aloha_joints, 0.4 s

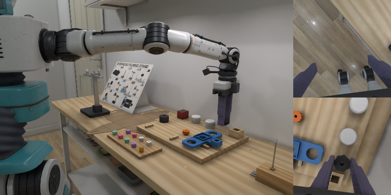R joints 73 108 -100 42 113 -77 -111, 63 -823 68, 0 0 -100, 66 -75 0, 39. L joints 90 17 -64 78 84 -115 59, 508 92 247, 0 0 -100, 0 -100 0, 128. Torso joints 305. Base. Camera -729 -469 359, 97 -5 -23, -6 -100 -1
[1.575, 0.300, -1.122, 1.354, 1.472, -2.011, 1.033, 1.00, 1.281, 1.886, -1.752, 0.735, 1.980, -1.338, -1.933, 0.30, 0.305, 0.000, 0.000, 0.000]

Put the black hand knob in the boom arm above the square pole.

[1.574, 0.304, -1.121, 1.357, 1.472, -2.010, 1.033, 1.00, 1.214, 1.983, -1.624, 0.962, 1.913, -1.343, -1.812, 0.22, 0.305, 0.000, 0.000, 0.000]
